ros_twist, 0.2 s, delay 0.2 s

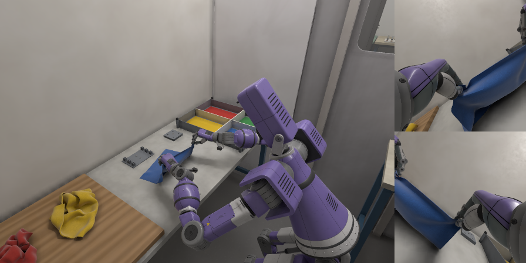R 664 -120 918, 68 19 -71, 69 19 70, 0, tips 15 41 124, 21 50 125, 3 46 125, -12 47 122. L 667 132 919, 67 -19 -71, -68 21 -70, 0, tips 12 -48 120, 17 -58 125, 4 -58 125, -12 -52 122. Base. Camera -108 857 1760, 52 -68 -52, -80 -59 -2

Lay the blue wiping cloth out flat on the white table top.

right_twist: {linear: {x: -0.145, y: -0.004, z: -0.088}, angular: {x: -0.05, y: 0.09, z: 0.03}}
right_gripper: {position: 0.000}
right_thumb: {thumb_x: 0.000, thumb_y: 0.000, thumb_z: 0.000}
right_index: {index_x: 0.000, index_y: 0.000, index_z: 0.000}
right_middle: {middle_x: 0.000, middle_y: 0.000, middle_z: 0.000}
right_ring: {ring_x: 0.000, ring_y: 0.000, ring_z: 0.000}
left_twist: {linear: {x: -0.148, y: -0.005, z: -0.083}, angular: {x: 0.02, y: 0.11, z: -0.04}}
left_gripper: {position: 0.000}
left_thumb: {thumb_x: 0.000, thumb_y: 0.000, thumb_z: 0.000}
left_index: {index_x: 0.000, index_y: 0.000, index_z: 0.000}
left_middle: {middle_x: 0.000, middle_y: 0.000, middle_z: 0.000}
left_ring: {ring_x: 0.000, ring_y: 0.000, ring_z: 0.000}
cmd_vel: {linear: {x: 0.000, y: 0.000}, angular: {z: 0.00}}
